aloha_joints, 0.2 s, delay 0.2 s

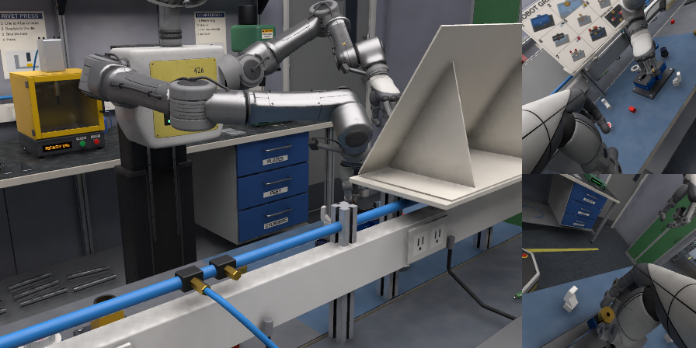R joints 86 13 -71 59 118 -72 -67, 635 145 84, 0 -1 -100, -55 84 -1, 21, tips 16 32 134, 26 69 135, 7 69 135, -11 43 71. L joints 14 116 -22 134 86 -33 30, 501 419 213, 0 0 -100, -94 34 0, 12, tips 16 -31 122, 18 -71 123, 7 -47 80, -11 -43 71. Torso joints 716. Camera 1452 -762 501, -76 59 -27, 62 79 -2
[0.239, 2.028, -0.376, 2.341, 1.495, -0.576, 0.523, 0.12, 0.016, -0.031, 0.122, 0.018, -0.071, 0.123, 0.007, -0.047, 0.080, -0.011, -0.043, 0.071, 1.494, 0.234, -1.247, 1.033, 2.061, -1.264, -1.175, 0.20, 0.016, 0.032, 0.134, 0.026, 0.069, 0.135, 0.007, 0.069, 0.135, -0.011, 0.043, 0.071, 0.716]

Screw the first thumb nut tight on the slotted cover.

[0.236, 2.026, -0.379, 2.340, 1.490, -0.572, 0.523, 0.11, 0.016, -0.031, 0.122, 0.018, -0.071, 0.123, 0.006, -0.047, 0.080, -0.011, -0.043, 0.070, 1.596, 0.437, -1.572, 1.494, 1.794, -0.654, -0.233, 0.02, 0.016, 0.042, 0.132, 0.025, 0.063, 0.134, 0.007, 0.065, 0.134, -0.011, 0.043, 0.066, 0.717]
